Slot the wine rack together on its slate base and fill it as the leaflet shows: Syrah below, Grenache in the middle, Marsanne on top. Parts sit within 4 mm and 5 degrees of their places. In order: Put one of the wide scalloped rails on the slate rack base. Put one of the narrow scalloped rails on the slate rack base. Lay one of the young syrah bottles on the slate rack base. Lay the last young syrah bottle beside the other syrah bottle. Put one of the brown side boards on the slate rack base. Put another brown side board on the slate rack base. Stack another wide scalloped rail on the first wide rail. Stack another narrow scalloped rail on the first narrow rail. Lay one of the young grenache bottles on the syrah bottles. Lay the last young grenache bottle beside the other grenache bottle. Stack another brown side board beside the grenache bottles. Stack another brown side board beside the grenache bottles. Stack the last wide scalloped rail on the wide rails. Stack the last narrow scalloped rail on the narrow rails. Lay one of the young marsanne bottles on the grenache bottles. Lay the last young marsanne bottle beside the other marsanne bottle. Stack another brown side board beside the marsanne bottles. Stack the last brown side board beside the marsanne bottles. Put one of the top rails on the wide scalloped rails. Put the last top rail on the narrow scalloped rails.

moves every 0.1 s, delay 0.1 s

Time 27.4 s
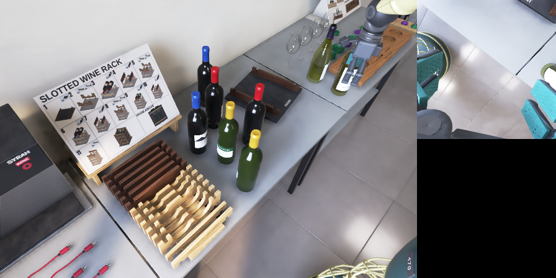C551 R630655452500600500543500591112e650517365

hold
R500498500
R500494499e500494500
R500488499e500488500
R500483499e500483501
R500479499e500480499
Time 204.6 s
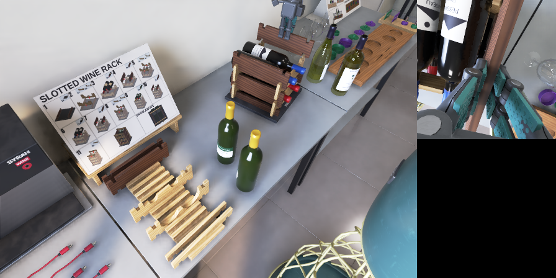C551 R584658527500600500559500581012e674550465

hold
R500498498
R499497498
hold
hold
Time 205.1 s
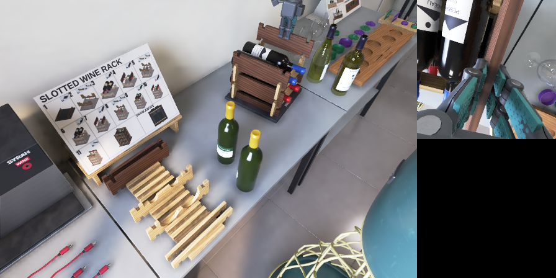C551 R584658527500600500559500581012e674549465

hold
hold
R500501499
R500504499501501499500
R499505499
R499504498
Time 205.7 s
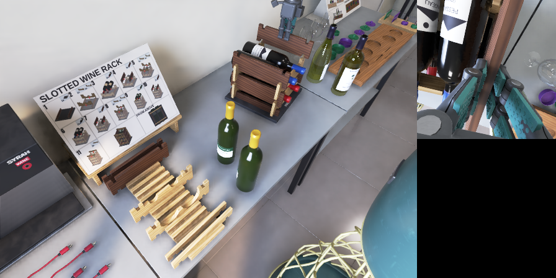C551 R584660527501600501559499580012e673549466

R500504499
R501504499
R500504499
R499504499
R499504499
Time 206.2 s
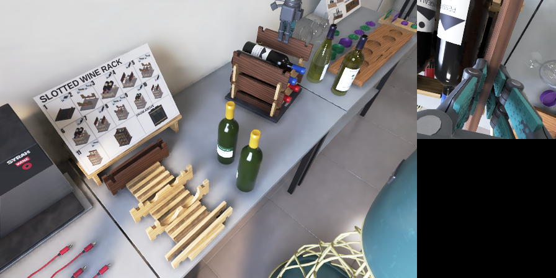C551 R584663527501600501559499580012e672550466

R500504499
R500504499
R500504499
R500505499
R500505499
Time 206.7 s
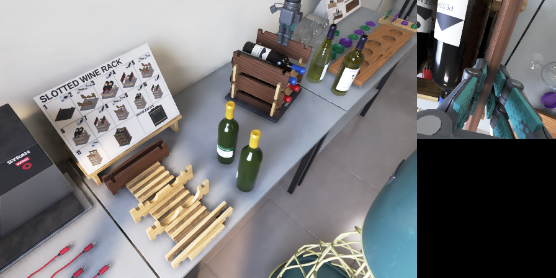C551 R584666527501600501559499580012e672551466

R500504499
R500504499
hold
R500501499
hold
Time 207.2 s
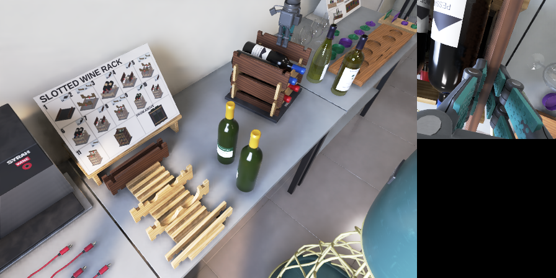C551 R584668527501600501559499580012e671552467

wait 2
R500501499500500500514
R500501499500500500510
hold
R499499500
R499496499
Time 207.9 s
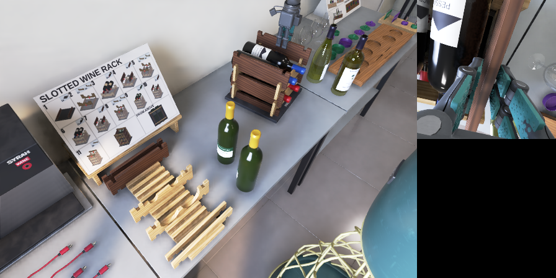C551 R584668527501600501559499580022e671552467

R499486499e505496498
R499474498500500500494e506492497
R494465494500499500500e505487495
R487462489e500483494
R475469479500497500500e490483495
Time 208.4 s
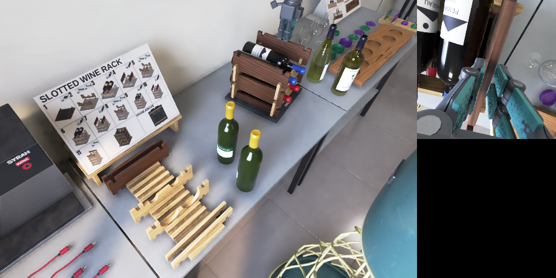C551 R582656525500600501559499581016e673546464

R464478471500495500500e481485496
R460488466500493499500e476488497
R461495464499491499500e475491498
R462499464499490500500e475493498
R463501463500490501500e474494498
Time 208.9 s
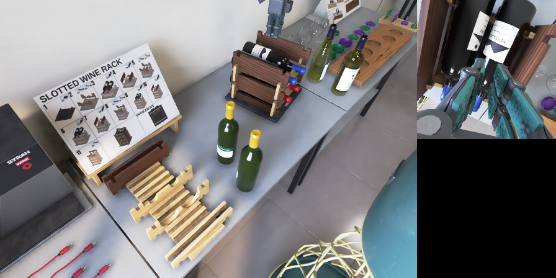C551 R563648508501600501548499588016e661540463

R463503462500490500500e474496498
R463504462500490500500
R464505461499490501500
R465505460499489501500e472498496
R467507460500489500500e473501497
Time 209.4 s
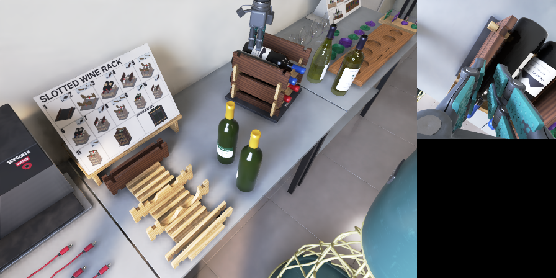C551 R543650487501600501530499595016e645537460

R468507460500490500500
R469507460499490500500
R469508458499490501500e470501494
R469509457500490501500e470502494
R471509458500490500500e469503493
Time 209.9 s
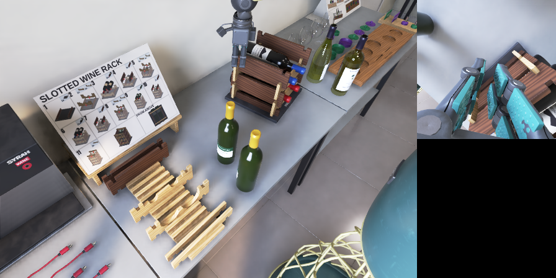C551 R525655465501600501510499599016e627537457

R472509458500489500500e470503492
R472509457500489501500
R473510456499490501500
R474511455499490500500e468505489
R475512455500490500500e468507489
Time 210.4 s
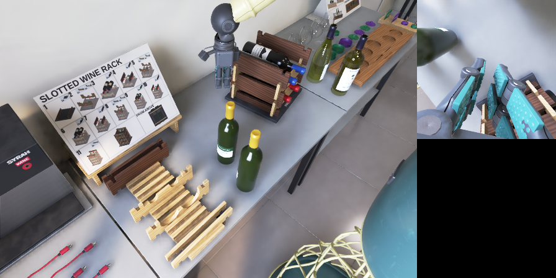C551 R510660441500600501490500599016e609539451

R476512455500490500500e468507487
R476512455499490501500e468507486
R477512455499490501500e468507485
R479513454500489500500e467508483
R480514454500489500500e468509482
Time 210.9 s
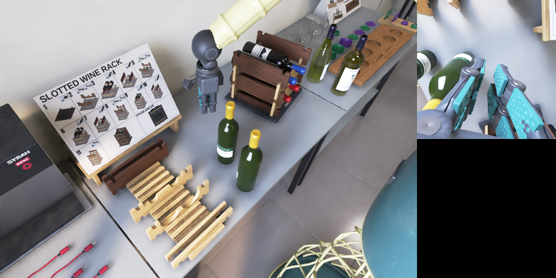C551 R497667415500600500471500596016e590543442

R480515454500490501500e469510482
R481515453500490501500e469511481
R482516453500490500500e469512479
R483516453499490500500e470512478
R484517453499490501500e471513478
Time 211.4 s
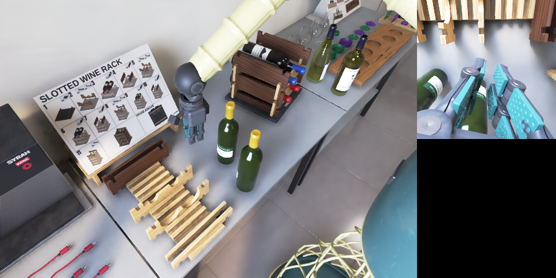C551 R486676389501600501452500588016e572549431

R485518453500489501500e471515477
R487521453500489500500e471518476
R487523454500490500500e472519475
R489527456500492501500
R491529459499493501500
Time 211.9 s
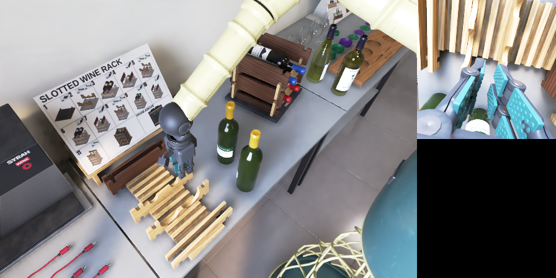C551 R478688364501600500436500577016e556559416

R493531466499495500500e478524478
R495533474500497500500e482524481
R497531484e487522487
R499526493e493518494
R500514499500500501500
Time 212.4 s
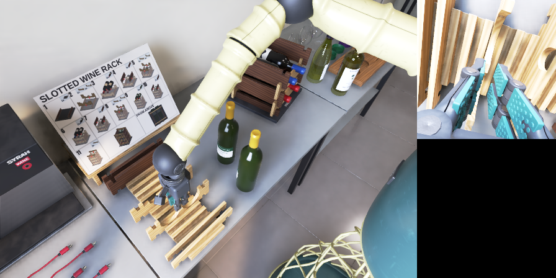C551 R475705349501600500431501572016e547572407

R502505500
hold
hold
hold
hold
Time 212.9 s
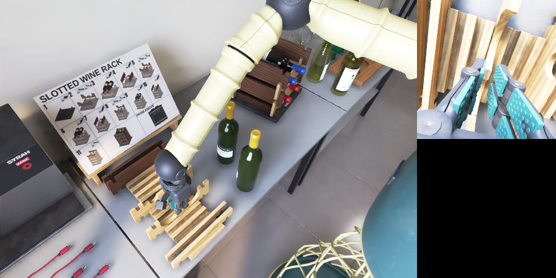C551 R476707349500600500431500572016e547572407

hold
R501500501
hold
R500500500
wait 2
R500505500
